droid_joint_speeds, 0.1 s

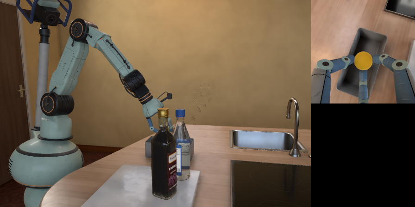R joints 56 16 115 57 26 43, 349 -412 1030, 48 -23 -85, -76 -60 -27, 37, tips 0 -28 146, 25 15 146, -18 11 145. Torso joints 280. Camera -232 -1350 1320, 48 86 -16, 87 -49 -2

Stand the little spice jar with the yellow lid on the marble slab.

[0.06, -0.42, -0.06, -0.78, 0.30, 1.00, 0.86, 0.000, 0.000, 0.000, -0.011, -0.007, -0.006, 0.000, 0.000, 0.000, 0.000]
